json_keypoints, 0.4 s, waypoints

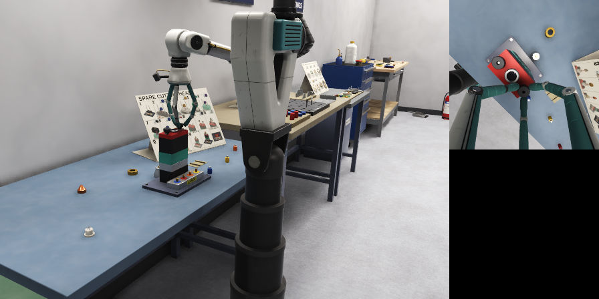R 437 -230 216, 1 0 -100, 34 -94 1, 24, tips 0 -18 199, 15 9 199, -17 9 199. Base. Camera -382 926 548, 46 -84 -29, -87 -49 3
{"arm": {"points": [436.7, -229.2, 335.7, 430.0, -208.9, 215.6, 444.9, -250.2, 215.8], "thumb": [0.0, -18.1, 198.9], "index": [14.7, 9.1, 198.7], "middle": [-17.4, 9.1, 199.1]}, "base": [0.0, 0.0, 0.000]}

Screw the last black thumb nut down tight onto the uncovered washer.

{"arm": {"points": [436.9, -229.0, 335.3, 409.4, -224.5, 215.3, 464.4, -233.9, 215.3], "thumb": [0.0, -24.9, 198.9], "index": [21.2, 12.8, 198.8], "middle": [-21.2, 12.5, 199.1]}, "base": [-0.1, 0.1, 0.000]}
